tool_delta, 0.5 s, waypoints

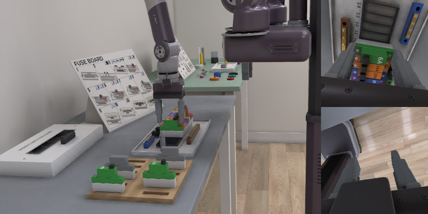R 355 296 1776, 0 100 0, 40 0 92, 58. L 12 347 1322, 0 100 0, -97 0 25, 62. Base. Camera 427, -1 22 97, 100 6 0

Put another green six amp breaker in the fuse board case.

R500500500500500500500 L535493459500500500500 B500500500
